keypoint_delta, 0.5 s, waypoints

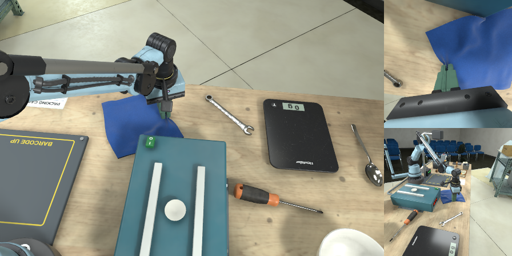R -46 562 432, 0 100 0, -94 0 -33, 4. Camera 1481, 4 83 56, 100 -5 0

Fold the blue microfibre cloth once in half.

R505477499497499498505499501
